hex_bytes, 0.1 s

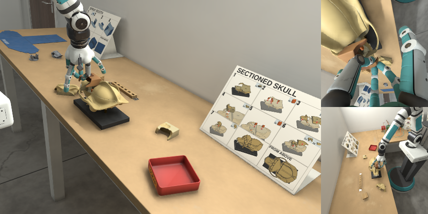R -274 422 1006, -6 95 30, -77 -24 59, 10, tips 0 -11 146, 89 -29 145, 8 11 146, -7 12 145, -90 -29 145. Base. Camera 1461, 5 46 88, 99 -11 0

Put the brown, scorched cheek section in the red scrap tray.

7F58177AF800800800FFF800800800800800800800800800800800800800800800800800800
